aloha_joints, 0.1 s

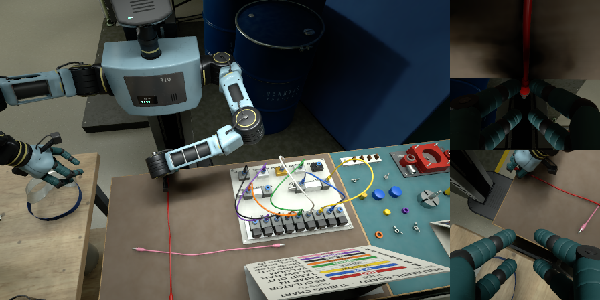R joints 124 62 -102 96 133 -100 16, 418 -241 1139, -17 39 -90, 91 41 0, 18, tips 19 -17 131, 19 17 131, -19 17 131, -19 -17 131. L joints 90 14 -106 100 -60 79 -13, 280 -12 889, -52 0 -85, -1 -100 0, 8, tips 19 12 131, 19 -12 131, -19 -11 131, -19 12 131. Torso joints 679. Base. Camera 853 103 1786, -56 11 -82, 16 99 3
[1.578, 0.249, -1.851, 1.737, -1.053, 1.378, -0.219, 0.07, 0.019, 0.012, 0.131, 0.019, -0.012, 0.131, -0.019, -0.011, 0.131, -0.019, 0.012, 0.131, 2.166, 1.089, -1.789, 1.676, 2.315, -1.748, 0.275, 0.16, 0.019, -0.017, 0.131, 0.019, 0.017, 0.131, -0.019, 0.017, 0.131, -0.019, -0.017, 0.131, 0.679, 0.000, 0.000, 0.000]

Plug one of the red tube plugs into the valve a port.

[1.516, 0.225, -1.835, 1.609, -0.958, 1.471, -0.309, 0.18, 0.019, 0.019, 0.131, 0.019, -0.019, 0.130, -0.019, -0.017, 0.131, -0.019, 0.017, 0.131, 2.166, 1.089, -1.789, 1.676, 2.315, -1.748, 0.275, 0.16, 0.019, -0.017, 0.131, 0.019, 0.017, 0.131, -0.019, 0.017, 0.131, -0.019, -0.018, 0.131, 0.679, 0.000, 0.000, 0.000]
